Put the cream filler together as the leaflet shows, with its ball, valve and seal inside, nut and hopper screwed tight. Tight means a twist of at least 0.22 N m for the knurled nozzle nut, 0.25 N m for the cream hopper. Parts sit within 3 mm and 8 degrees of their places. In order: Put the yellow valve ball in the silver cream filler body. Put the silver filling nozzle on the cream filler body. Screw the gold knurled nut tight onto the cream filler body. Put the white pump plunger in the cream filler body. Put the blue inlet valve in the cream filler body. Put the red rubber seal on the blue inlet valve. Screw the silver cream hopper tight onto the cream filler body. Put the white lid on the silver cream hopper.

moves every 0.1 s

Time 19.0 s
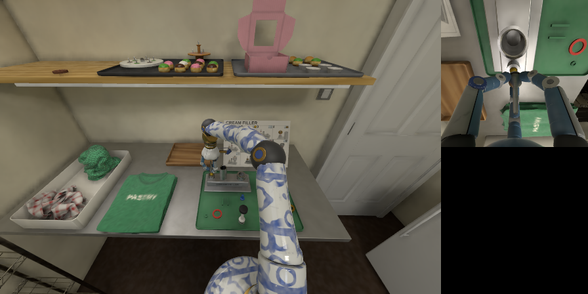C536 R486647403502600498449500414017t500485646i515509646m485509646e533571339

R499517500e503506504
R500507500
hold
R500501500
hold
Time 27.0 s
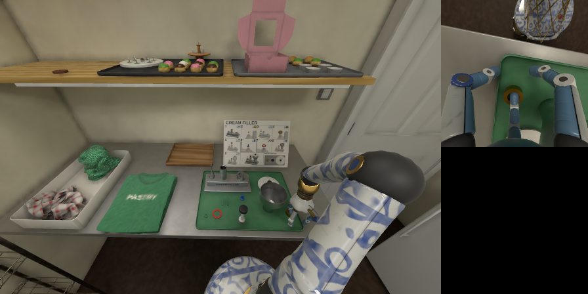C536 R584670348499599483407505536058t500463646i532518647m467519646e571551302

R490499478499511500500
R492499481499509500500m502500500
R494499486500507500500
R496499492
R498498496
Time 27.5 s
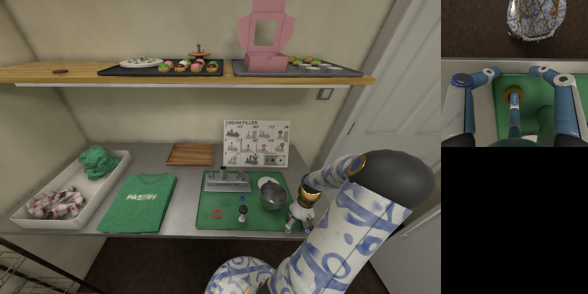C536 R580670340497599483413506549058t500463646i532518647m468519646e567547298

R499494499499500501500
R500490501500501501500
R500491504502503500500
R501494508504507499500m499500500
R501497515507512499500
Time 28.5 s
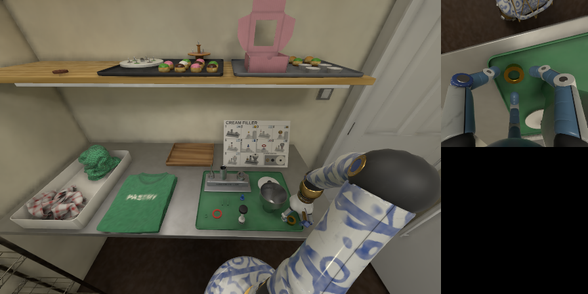C536 R580666349496600500428497569058t500463646i532518647m468519646e565545296

hold
hold
hold
R501506500
R501512500
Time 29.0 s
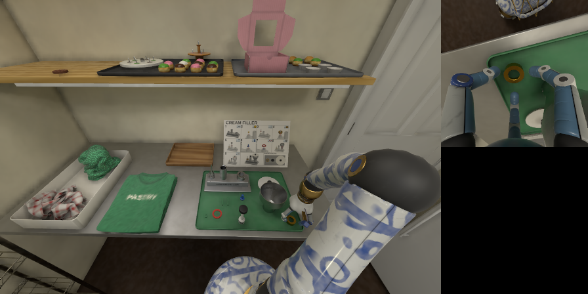C536 R580667349496600500428497569058t500463646i532518647m468519646e565545296

R501515501
R500514501t500502500i498499500m502499500
R500509500t500508500i493496500m507496500
R500504500t500512500i490494500m510494500
Rt500512500i490494500m510494500
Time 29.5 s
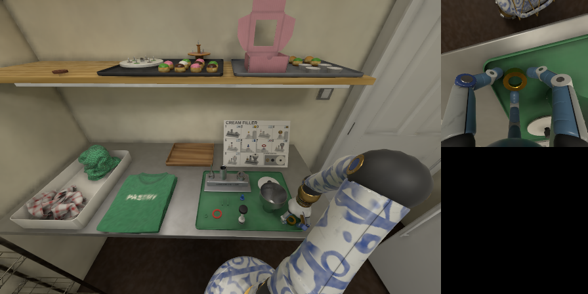C536 R580673350496600500428497569045t500471646i526515647m473516647e568548300

Rt500507500m507496500
Rt500503499i495497498m505497498
Rt500509496i487493494m512493494
R500500500t500514493i481489490m518489490
R500493500m518490491
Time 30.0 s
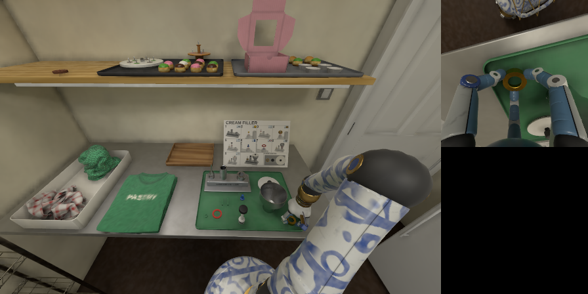C536 R580673350496600500428497569036t500475646i522513646m477513646e568548300

R501484500t500511495i485492493m514493493
R501471500t500509496i488493494m512495495
R502459500i489493495
R501451501t500510496i487492494m514493494
R499447501t500512495i484491492m515492493
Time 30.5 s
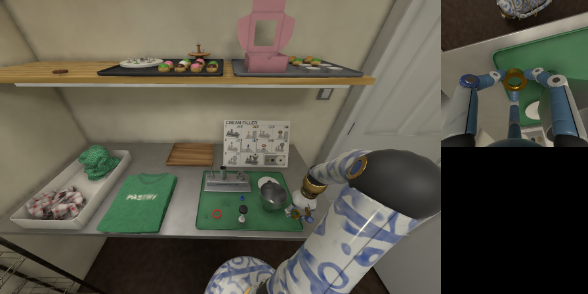C536 R581657350496600500428497569036t500475646i523513646m477513646e560542291

R493447504500504500500t500513495i482490491m517490492
R485450508499508500500
R475460515499514501500i483490492m517491492
R465471521499520501500
R456485527499526500500
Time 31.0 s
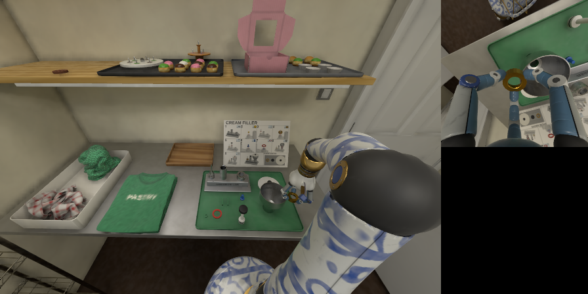C536 R571634355496600501443497582035t500475646i522513646m477513646e547537285

R449494531499529500500
R446499533500530500500
R445500533500531500500e502505521
R446500532500531501500
R448499533500531501500
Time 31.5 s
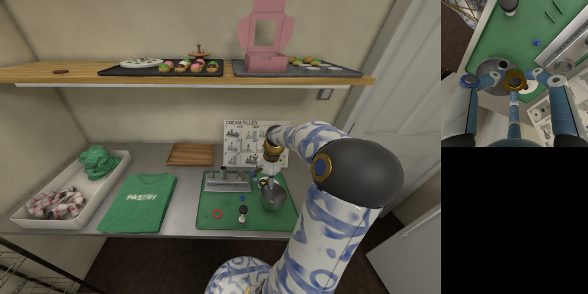C536 R544633372498600501493499600035t500475646i522513646m477513646e546539295

R448499533501531500500
R446500532501531500500
R445501532501532500500
R445501533501532500500
R445500533502531500500
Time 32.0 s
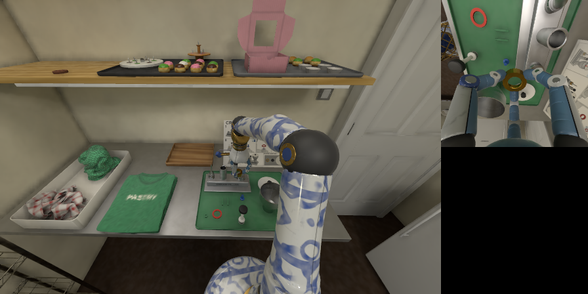C536 R516633388499600502548499588035t500475646i522513646m477513646e539547313

R447499532502531500500
R449499531502530500500
R453500529502528500500
R460503524501523500500
R470506518501518500500
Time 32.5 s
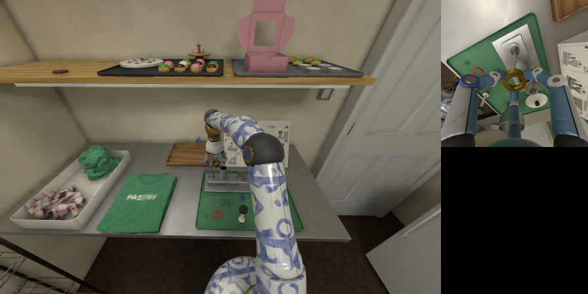C536 R491633402502600503584497554035t500475646i522513646m477513646e523559328

R483516511501511500500
R492526505502505500500
R497534502
R499535501e503508507
R500528500
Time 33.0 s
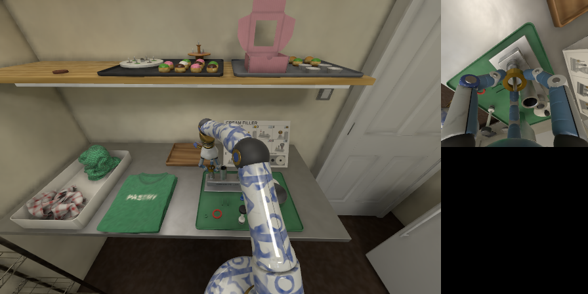C536 R486647405502600504589496545035t500475646i522513646m477513646e520566333

R501517500i484489492m518492492
R501507499
hold
R500500500
hold
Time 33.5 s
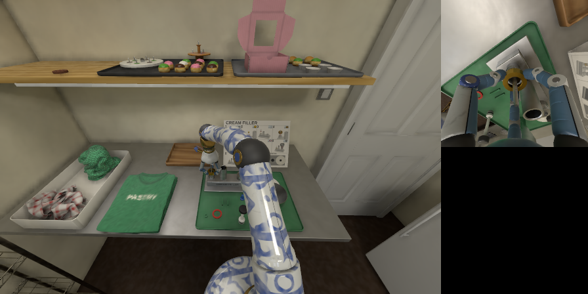C536 R486651405502600504589496545035t500475646i523512646m478513646e520567334

hold
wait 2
R500500500500500501500i483491492m517491492
R500503499
R500507499
R499508499
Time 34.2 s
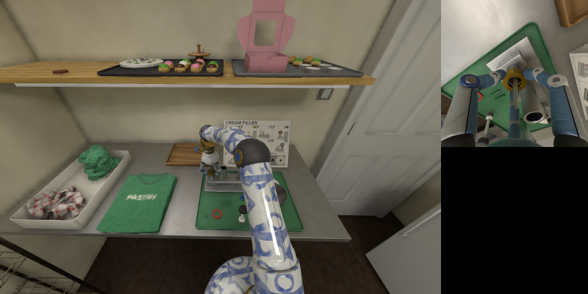C536 R486653405501600504589497545035t500475646i522512646m477513646e520567334

R499507500500503500500
R500503500500515500500
R500501501500530500500
R500501501500543500500
R500501501500550500500
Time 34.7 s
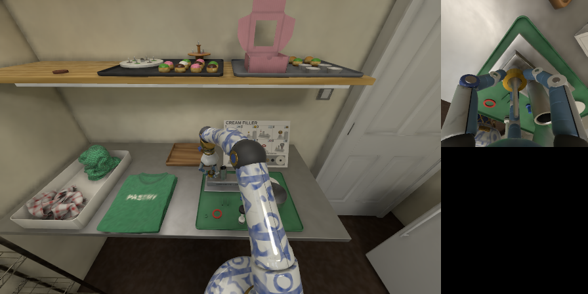C536 R486654405502600503600497509035t500475646i523512646m477513646e517568335

R500501501500548500500
R500501501500540500500
R500501501500524500500
R500501501500510500500
hold
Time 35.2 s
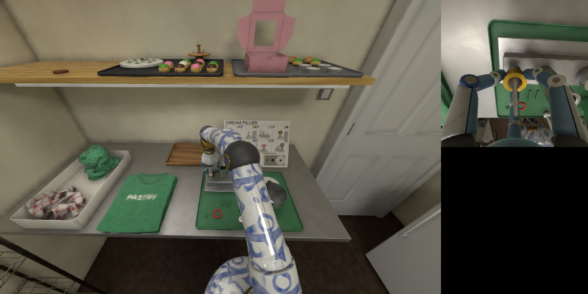C536 R486655404503600501589498454035t500475646i523512646m477514646e514568334

hold
R500500501t500510496i487494494m513492494
R500499501500498500500t500503499i495498499m505497499
R502498500501492502500t500499500i501500500m500501500
R504497499501485503500i501500500m500501500e513494498
R507498498501479502500t500498500i502500500m499501500e515495500
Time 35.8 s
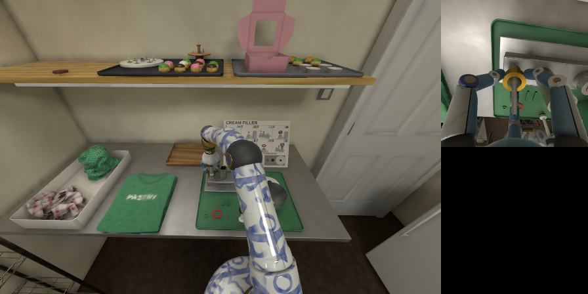C536 R487654404501600502593500464039t500472646i523513646m476514646e516567334

R508499499500476501500t500499500i502501500m498501500
R509500499500476500500t500497499i505503500m495503500
R511500500500480500500t500491499i510506500m490506500
R512500499499487500500t500486498i514508500m486508500
R513500499499495500500t500482498i516510500m484509500
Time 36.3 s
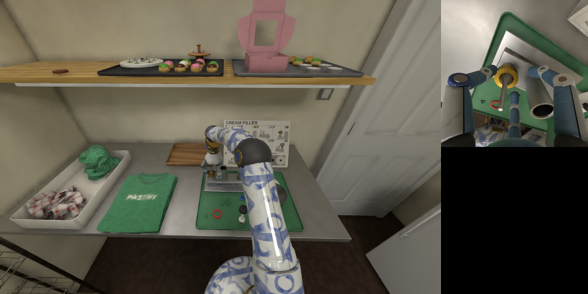C536 R491654405499600503600501498065t500455647i533519646m467520646e521566334

R513500499t500480498i517510500m484509500
R514500500t500478498i517510500m483509500
R515499508t500480498i515509500m485508500
R516499515t500494501
R518500515t500503502
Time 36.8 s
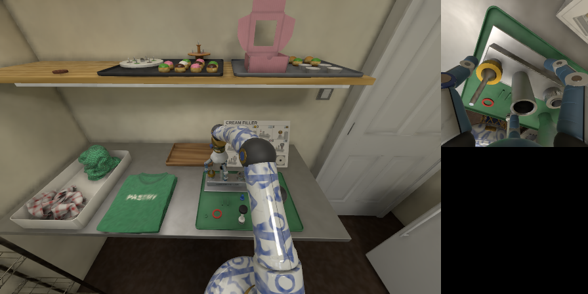C536 R498653408499600502600501499120t500426644i556532647m444532647e524567335

R520501510t500506502
R522500502t500506502
R522500493t500508502
R518500484t500509502
R510501477t500507501
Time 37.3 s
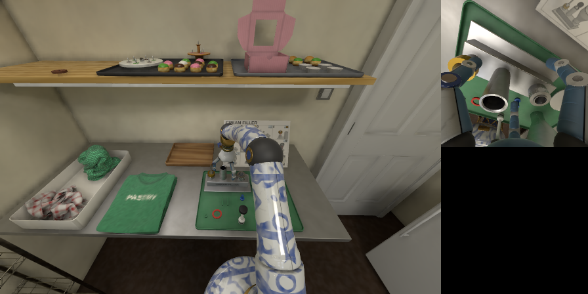C536 R508654408499600503600501497116t500434647i558533646m442533647e529565334

R501501476
R493501478
R486500484t500498500
R480499490t500495499
R477499499t500493499
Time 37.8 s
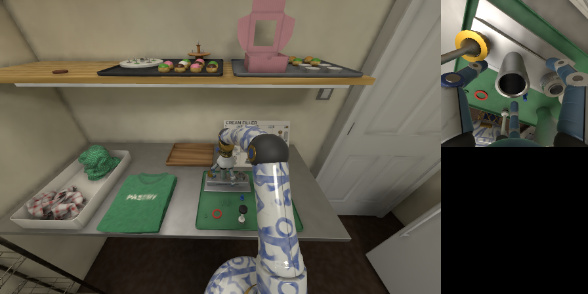C536 R505654399500600502600500499111t500442648i558533646m442533647e528559329

R477499507t500489499
R481499517t500487498
R489499525t500488498
R500501525
R507501521t500499500
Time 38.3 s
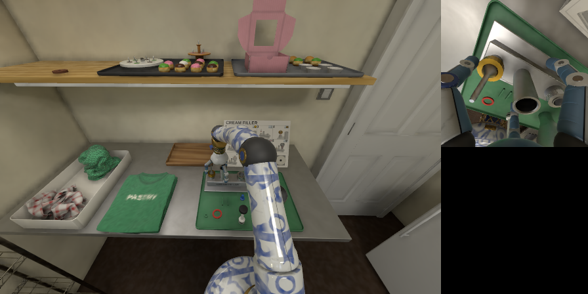C536 R498654406499600502600501500121t500427645i558533646m442533647e524566334

R514500515t500502501e508510509
R520500510t500504501
R523500501t500505501
R522501493t500507501
R517500484t500508501
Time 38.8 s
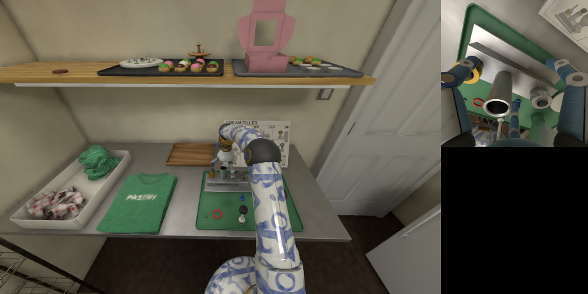C536 R507654410499600503600501498120t500428646i558533646m442533647e528567335

R510500477t500507501
R500500475t500504501
R493500479
R486500484t500498500
R480500490
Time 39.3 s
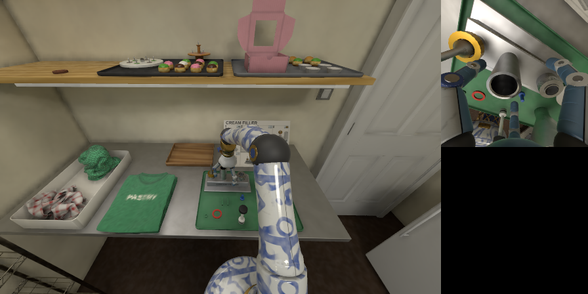C536 R507654400499600503600501499113t500440647i558533646m442533647e529559329

R476499498t500493499
R476500506t500489499
R481500517t500487499
R489499522t500490498
R496500515
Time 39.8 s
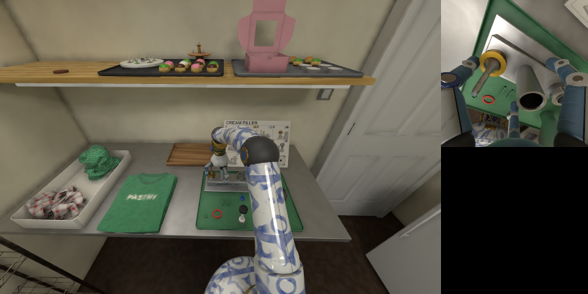C536 R497654403500600502600500500120t500429646i558533646m442533647e524564332

hold
Rt500501500
Rt500504501
R501500502t500504501
R504500509t500505501
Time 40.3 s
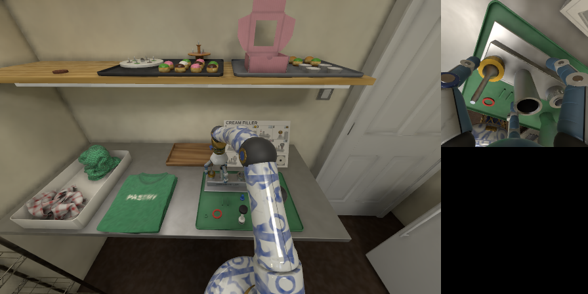C536 R497654405499600502600501499120t500429646i558533646m442533647e524565333

R509500516
R516500516t500506501
R521500511
R523500502t500507501
R522500493t500508501e515491494
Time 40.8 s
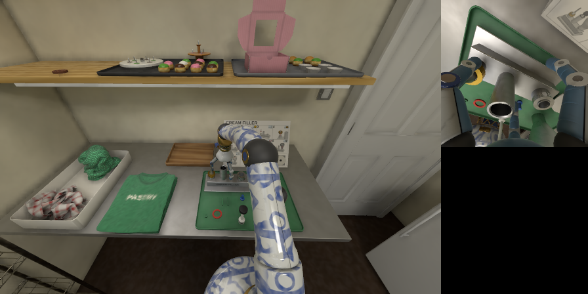C536 R505655410499600502600501499118t500432646i558533646m442533647e526568336

R518499484
R511499478t500504501
R501500476
R494500478t500498500
R486500484t500496499
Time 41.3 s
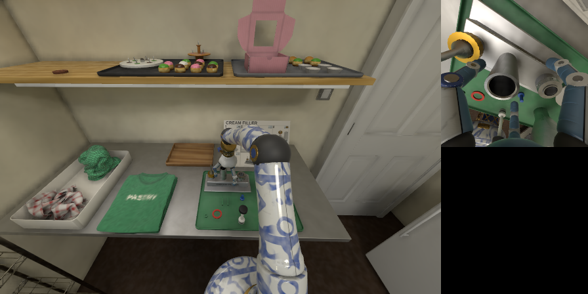C536 R508655400499600503600501499114t500438647i558533646m442533647e530560330

R481499490t500495499
R477500498t500493499
R477500507t500491499
R482500516t500490499
R489500522t500493499
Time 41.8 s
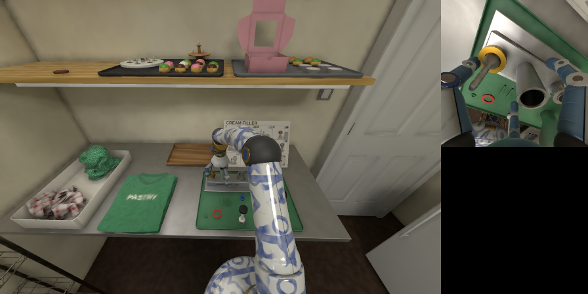C536 R498655402500600502600500500120t500429646i558533646m442533647e525562331

R496500515
R499500506t500501500
Rt500503500
Rt500503501
Rt500504501
Rt500504501
Rt500504501
Rt500505501
hold
Rt500505501
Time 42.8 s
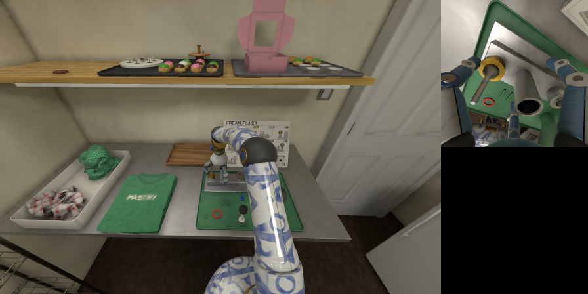C536 R497655405499600502600501499119t500431647i558533646m442533647e524565333

R502500501t500506500
hold
R504500505
R507500512t500507501
R512500517
R519500514
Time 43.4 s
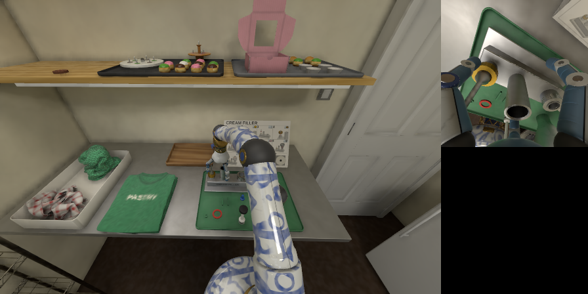C536 R500655409499600502600501499119t500431646i558533646m442533647e524568336

R524500506t500509502
R525501497
R520500488t500507501
R513499483t500502500
R506500480t500496499e508485487
